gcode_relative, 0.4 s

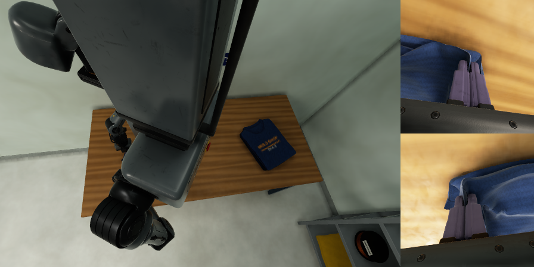R 408 -69 77, 2 7 -100, -81 -59 -6, 5. L 281 112 76, 6 -1 -100, 81 59 4, 4. Base. Camera -116 201 1271, 10 -44 -89, -93 -37 8

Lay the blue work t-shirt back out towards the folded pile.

T1 G91 G1 X-19.7 Y-15.9 Z39.0 A0.6 B3.5 C0.0 S3.4
T2 G91 G1 X-23.3 Y-15.1 Z39.1 A-3.6 B0.3 C-0.1 S3.3
